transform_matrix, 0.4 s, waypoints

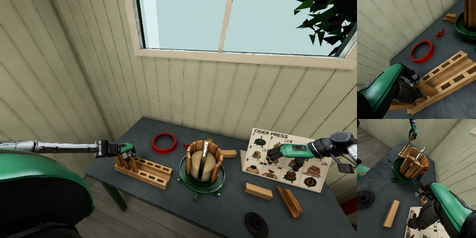R 563 -265 271, 0 0 -100, 13 99 0, 65, tips 15 6 124, 21 87 126, 4 87 126, -13 87 122, -27 89 109. L 377 464 168, 0 0 -100, -100 -5 0, 10, tips 15 -32 124, 24 -58 125, 6 -58 125, -10 -41 65, -22 -39 59. Base. Camera 82 35 770, 75 32 -58, 39 -92 0
right matrix: -0.992 0.128 0.003 0.563 0.128 0.992 -0.001 -0.265 -0.003 -0.001 -1.000 0.271; gripper: 0.065; thumb: 0.015 0.006 0.124; index: 0.021 0.087 0.126; middle: 0.004 0.087 0.126; ring: -0.013 0.087 0.122; little: -0.027 0.089 0.109
left matrix: 0.051 -0.999 0.000 0.377 -0.999 -0.051 0.000 0.464 0.000 0.000 -1.000 0.168; gripper: 0.010; thumb: 0.015 -0.032 0.124; index: 0.024 -0.058 0.125; middle: 0.006 -0.058 0.125; ring: -0.010 -0.041 0.065; little: -0.022 -0.039 0.059
base: 0.000 0.000 0.000

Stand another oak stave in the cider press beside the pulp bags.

right thumb: 0.015 0.006 0.125; ring: -0.013 0.088 0.122; little: -0.027 0.088 0.109
left matrix: 0.051 -0.999 0.001 0.377 -0.999 -0.051 0.001 0.465 -0.001 -0.001 -1.000 0.213; gripper: 0.000; thumb: 0.017 -0.053 0.117; index: 0.022 -0.048 0.121; middle: 0.005 -0.048 0.120; ring: -0.010 -0.041 0.061; little: -0.020 -0.040 0.055
